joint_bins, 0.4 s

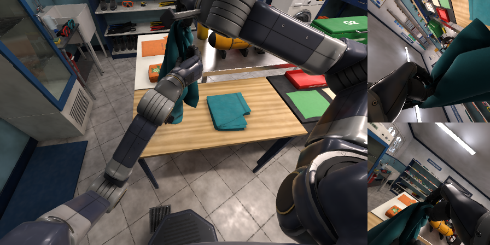R joints 44 101 -69 103 41 -65 62, 598 -140 1420, 64 7 -77, 76 8 64, 1, tips 18 42 123, 24 59 127, 4 57 125, -13 50 122, -28 51 109. L joints -13 38 -33 103 -5 -47 -67, 545 -131 1329, 100 0 0, 0 100 0, 12, tips 15 -34 124, 21 -60 125, 4 -61 125, -12 -61 121, -28 -63 109. Torso joints 750. Base. Camera 91 -32 1604, 59 -12 -80, -22 -98 -1

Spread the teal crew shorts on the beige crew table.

128 128 128 128 128 128 128 0 128 128 128 128 128 128 128 128 128 128 128 128 128 128 128 129 128 128 125 129 131 128 31 128 128 128 128 128 128 128 128 128 128 128 128 128 128 128 128 128 128 128
